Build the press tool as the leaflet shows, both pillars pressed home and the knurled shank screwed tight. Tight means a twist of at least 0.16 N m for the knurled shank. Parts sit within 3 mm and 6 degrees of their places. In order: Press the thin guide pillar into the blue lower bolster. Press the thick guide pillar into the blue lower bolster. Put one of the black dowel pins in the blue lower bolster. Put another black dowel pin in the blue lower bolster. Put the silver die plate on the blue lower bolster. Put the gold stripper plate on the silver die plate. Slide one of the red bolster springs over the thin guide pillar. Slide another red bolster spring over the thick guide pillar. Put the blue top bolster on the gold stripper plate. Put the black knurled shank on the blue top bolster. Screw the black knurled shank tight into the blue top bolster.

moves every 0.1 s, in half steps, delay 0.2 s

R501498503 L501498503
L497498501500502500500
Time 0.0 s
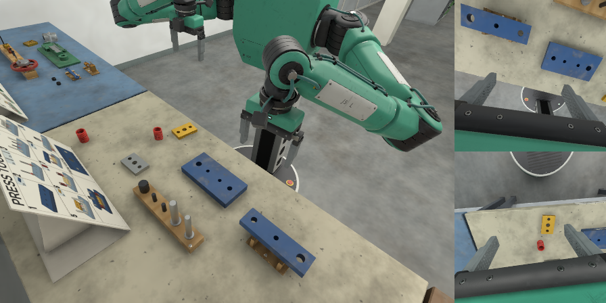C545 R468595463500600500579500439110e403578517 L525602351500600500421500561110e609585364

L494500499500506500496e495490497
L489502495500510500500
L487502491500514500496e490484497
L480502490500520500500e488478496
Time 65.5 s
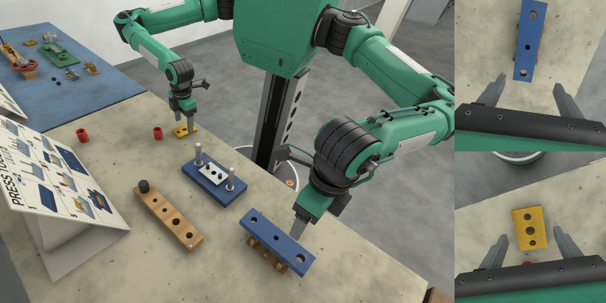C545 R464653434500600500564500423068e408590507 L545617316499600500569501573080e623577365

R499524502
R501512503
R501502503500500500503
hold
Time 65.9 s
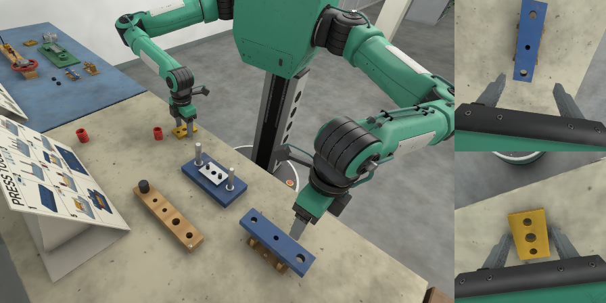C545 R464659434500600500564500423068e408593508 L545617316499600500569501573080e623577365

R499498502500500500460
R499498502500500500460
R499498502500500500460
R499498502500500500490
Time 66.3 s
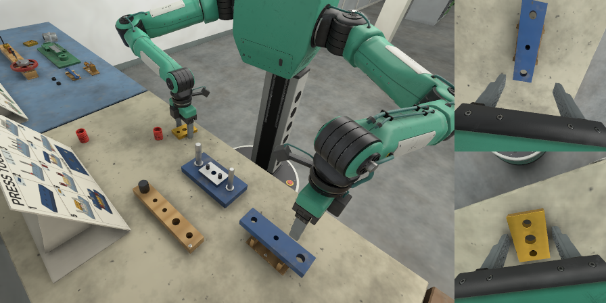C545 R464659434500600500564500423054e408593507 L545617316499600500569501573080e623577365

R501498503500500500490
R501498503500500500490
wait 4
R499494502
R499486502
R499478502
R501472503
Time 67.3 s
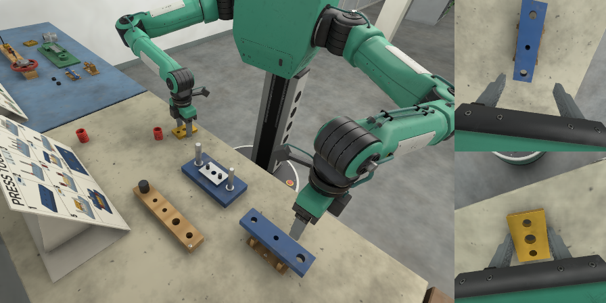C545 R464658434500600501564501423054e408592507 L545617316499600500569501573080e623577365

R501466503498504499500
R501462503498508499500
R500458500500514500500
R501454498500522500500
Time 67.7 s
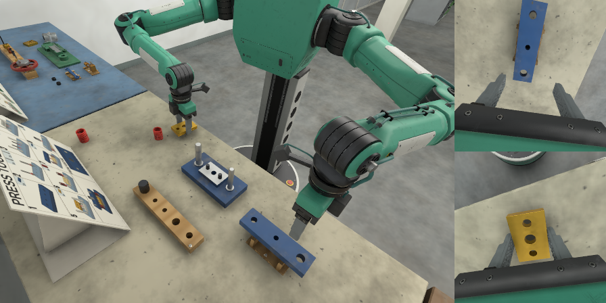C545 R464653434500600500562500422054e407589508 L545617316499600500569501573080e623577365

R505448494500528500500
R509446487500532500500
R514446478500534500500
R516448472500536500500
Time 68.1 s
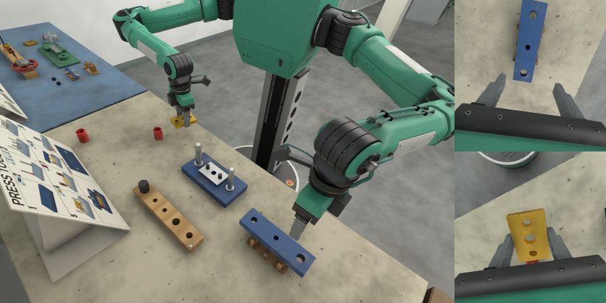C545 R465643433500600500547500412054e407586505 L545617316499600500569501573080e623577365

R520452465500536500500
R523460460500536500500
R523466455499538502500
R526468453497538501500
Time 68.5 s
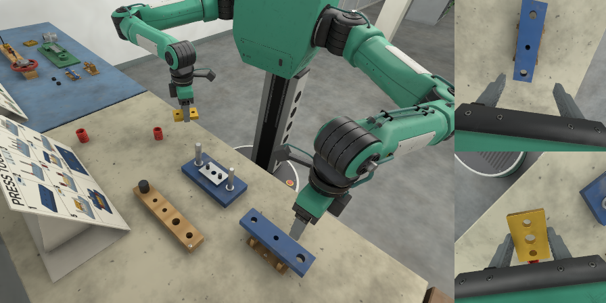C545 R468633425500600501521501402054e411582496 L545617316499600500569501573080e623577365

R526470453498536499500
R526472453500536500500
R527476451500536500500
R528480449498536499500
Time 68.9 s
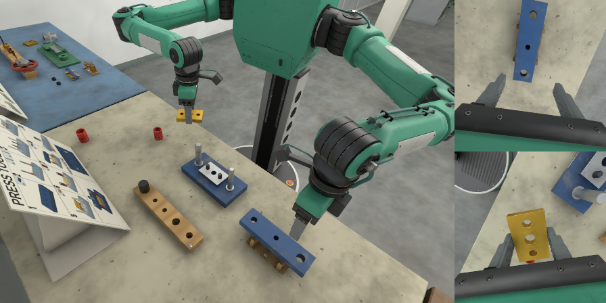C545 R474627414500600500492500400054e417580485 L545617316499600500569501573080e623577365

R525484450497536501500
R525488450497538501500
R528490449498538499500
R529492447500536500500
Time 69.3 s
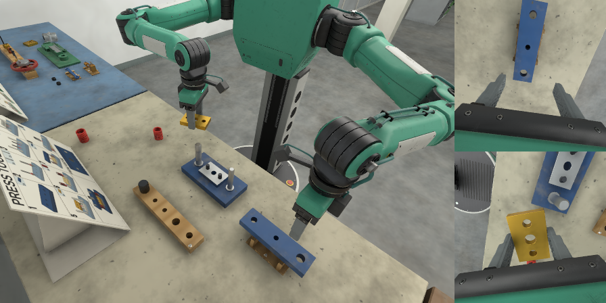C545 R480623402500600500465500406054e424578474 L545617315499600500569501573080e623577365

R529494447499536502500
R528496449497534501500
R528496449498526499500
R528496449498518499500
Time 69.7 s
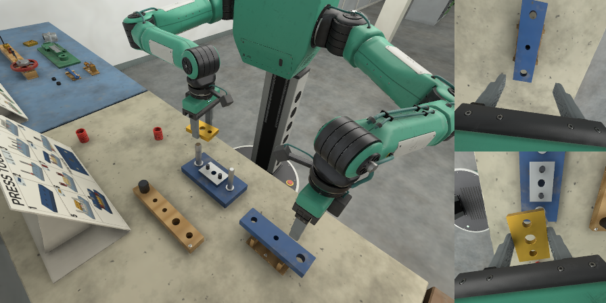C545 R487623390500600500440500420054e434578464 L545617315499600500569501573080e623577365

R527504451
R524516456
R517532471
R507542486
